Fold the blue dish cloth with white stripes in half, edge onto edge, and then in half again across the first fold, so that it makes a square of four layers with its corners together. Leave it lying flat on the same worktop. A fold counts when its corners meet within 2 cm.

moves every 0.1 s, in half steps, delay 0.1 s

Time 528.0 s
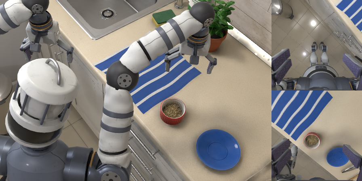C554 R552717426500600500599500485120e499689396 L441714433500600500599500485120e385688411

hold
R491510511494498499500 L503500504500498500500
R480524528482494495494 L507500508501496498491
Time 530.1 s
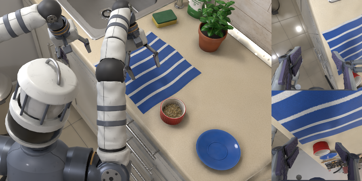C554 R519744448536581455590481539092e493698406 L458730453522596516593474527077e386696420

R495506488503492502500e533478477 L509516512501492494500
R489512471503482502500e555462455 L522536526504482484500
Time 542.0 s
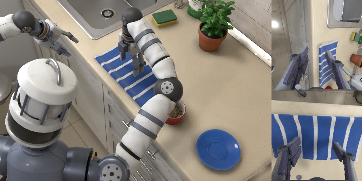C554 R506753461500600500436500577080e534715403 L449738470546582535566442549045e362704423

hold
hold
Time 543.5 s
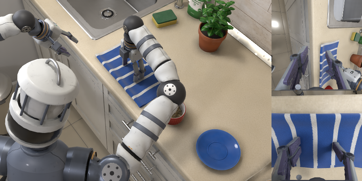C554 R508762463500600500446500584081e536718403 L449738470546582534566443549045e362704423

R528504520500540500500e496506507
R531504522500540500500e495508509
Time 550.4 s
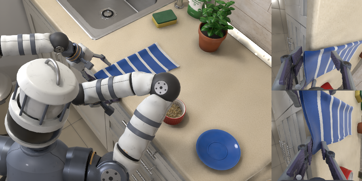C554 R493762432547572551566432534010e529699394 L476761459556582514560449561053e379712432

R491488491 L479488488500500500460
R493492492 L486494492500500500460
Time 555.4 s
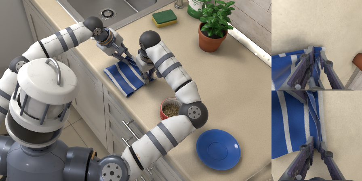C554 R523760452504599516584488552015e553723387 L501759476549586518563452561014e419721426

hold
R500490500500498500508 L499486502500500500508
R502478501500498500526 L497472501500500500527
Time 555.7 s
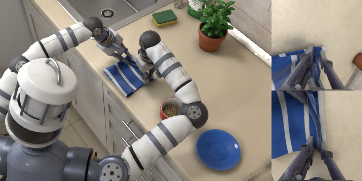C554 R523760452504599516584488552015e553723387 L501759476549586518563452561014e419721427

R501462498500500500500 L495460497
R501452494498500499531 L485456494502500501512
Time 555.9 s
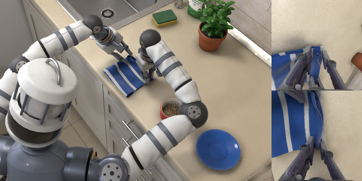C554 R523757452504599516584488553017e552721388 L501755476549586518563452561041e421720425

R508442474495500502500e494484499 L457450487501500507500
R514438455492500502500 L427452479500498516500e435452505
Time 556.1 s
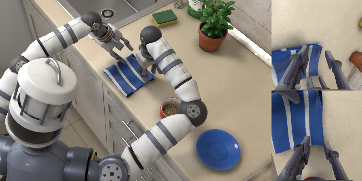C554 R523753452504599516584488553046e551720388 L500752475549586518563451561045e420718425

R516456443489500503500 L406464472501498519500e412448510
R518476439490502501500 L397478467502498517500e395448507
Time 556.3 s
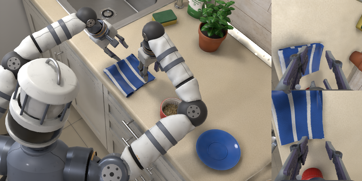C554 R524747448503599513584490553046e551719386 L493747473544588519565454561045e414713426

R518498439490502501500 L391498466504498514500e385456504
R516508438490500501500 L393508465503498511500e387466496
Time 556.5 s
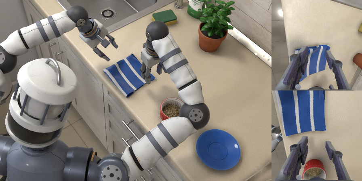C554 R527744440502600510584493553046e554719381 L480744469538590521567457561045e396705427

R515504440487500502500e517502461 L395504466506498510500e396472490
R515488444487500502500e509482459 L402488470506498510500
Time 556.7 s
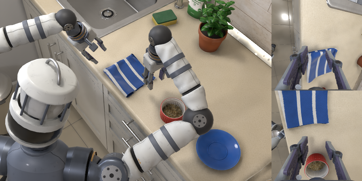C554 R528744435502600507584495553046e555720380 L472745467536590523568458560045e390704426

R512466458489500503500e496458463 L428466478505498507500
R508454474492500502500e483448472 L456454484504498505500e467490489
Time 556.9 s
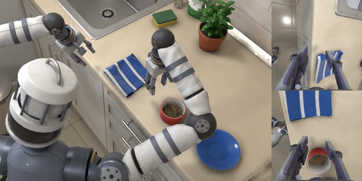C554 R530743430501600504584497554046e557719375 L462744463533591526568458560045e380701424

R504466489e484460484 L479466493e488500498
R502486497 L492488498501500503500e498504503
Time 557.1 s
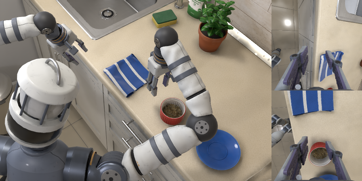C554 R531738426500600500584500554046e555712372 L457738461532590529568457559045e376699423

hold
hold
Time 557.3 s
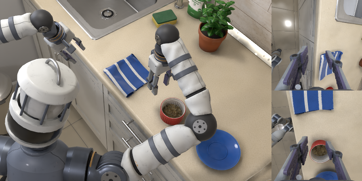C554 R531737426500600500584500554046e554711371 L456737461531590529569457559045e376699423

hold
hold
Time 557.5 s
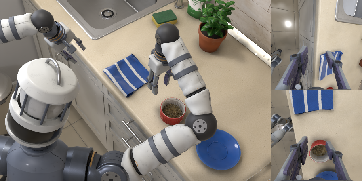C554 R531737426500600500584500554046e554711371 L456737461531591529569458559045e376699423

R484502528501500498483
R468504558502498497464
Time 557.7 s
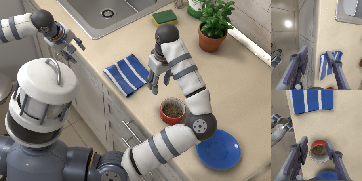C554 R530737427500600500584500554046e554711371 L456737461531591529569458559045e376699423

R454508586503496495500
R448512597506496494460
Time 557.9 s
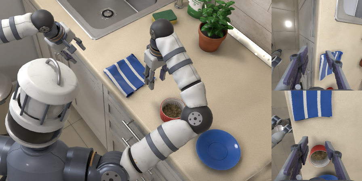C554 R526737434501600500584499554037e551709376 L456737461531591529569458559045e376699423

R445516602507496492474e439488580
R445520602508496493500
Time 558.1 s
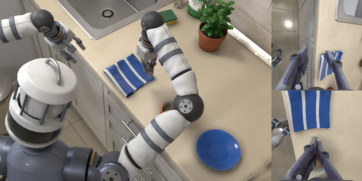C554 R520739446504600502583495556000e542706387 L456737461531591529569458559045e376699423

R444524599508496493500
R444526592508496493500
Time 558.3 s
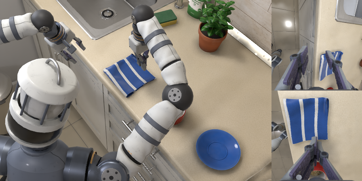C554 R516741454506600503582493557000e539706392 L456738461531591529569458559045e376700423

R446532584508496493500
R452538581508496493500
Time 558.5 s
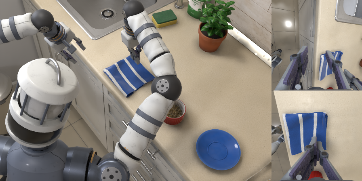C554 R510743463508600505581491558000e531706399 L456737461531591529569458559045e376700423

R467544575
R482548565505498496500
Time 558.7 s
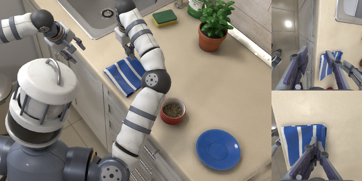C554 R505749473510599507580488559000e521708407 L456737461531591529569458559045e376700423

R503548548504498497500
R519542531
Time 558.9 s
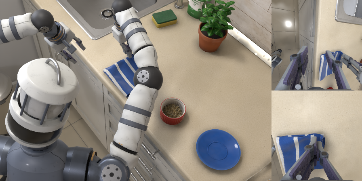C554 R504753477511599507580487559000e519710409 L456737461531591529569458559045e376700423

R524532518
R519526511
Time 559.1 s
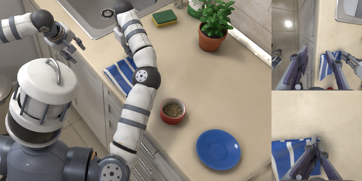C554 R506757480511599507580487559000e518713411 L456737461531591529569458559045e376700423

R510522506
R504516505
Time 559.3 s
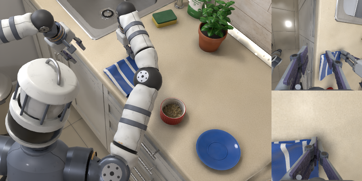C554 R508760481511599508579486559000e519714412 L456737461531591529569458559045e376700423

R501510503
R502504501
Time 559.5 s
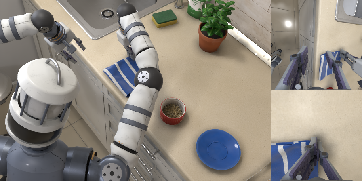C554 R508761481511599508579486559000e519714412 L456737461531591529569458559045e376700423

Re504506500
hold
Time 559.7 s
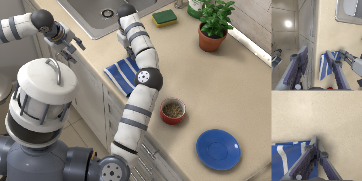C554 R508761481511599508579486559000e519715412 L456738461531591529569458559045e376700423

hold
L500500500
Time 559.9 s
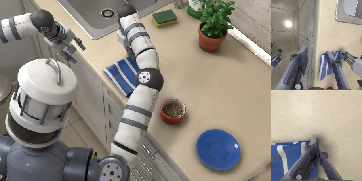C554 R508761481511599508579486559000e520715412 L456738461531591529569458559045e376700423

R500490500
R500474500
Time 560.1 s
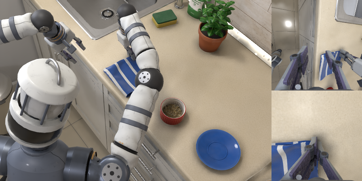C554 R508761481511599508579486559000e520715412 L456738461531591529569458559045e376700423

R498454492500500500510
R495438476500500500508
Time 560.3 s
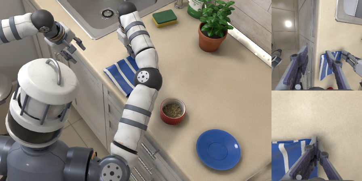C554 R508756480511599508580486559000e518714412 L456738462531591529569458559045e376700423

R495432456500500500520
R497434436
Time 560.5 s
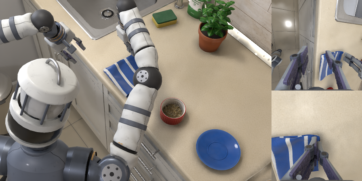C554 R508751478511599508580486559000e518712411 L456738461531591529569458559045e376700423

R496442422500500500527e547462449
R493448414e551470446
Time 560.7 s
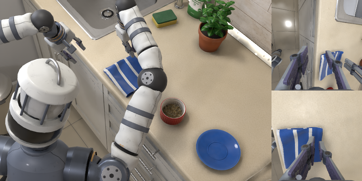C554 R507743469512599509579485559006e524705403 L456738461531591529569458559045e376700423

R492460415497500501539
R493470423
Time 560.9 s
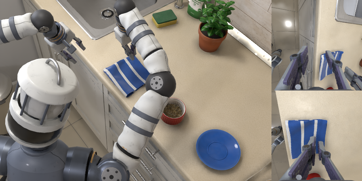C554 R506738460512599510579485559006e529703398 L456738461531591529569458559045e376700423

R496482442
R500492472
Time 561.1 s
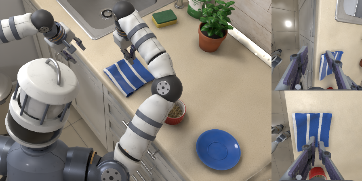C554 R506736454512599509579485559024e532701394 L456738461531591529569458559045e376700423

hold
R500502500
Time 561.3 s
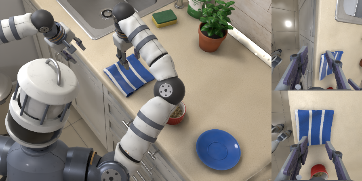C554 R506736453511599509579486559045e532701393 L456738461531591529569458559045e376700423

hold
hold
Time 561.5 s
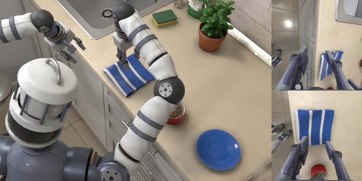C554 R506736453511599508579486559045e532701393 L456738461531591529569458559045e376700423

hold
R500500500
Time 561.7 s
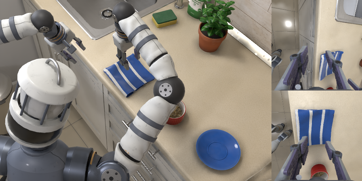C554 R506736453511599508579486559045e532701393 L456738461531591529569458559045e376700423

hold
hold
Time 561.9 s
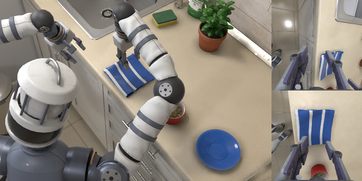C554 R506736453511599508579486559045e532701393 L456738461531591529569458559045e376700423

hold
hold
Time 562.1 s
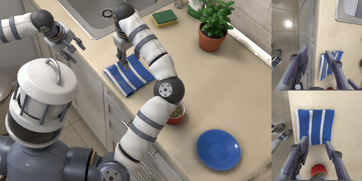C554 R506736453511599508579486559045e532701393 L456738461531591529569458559045e376700423

done
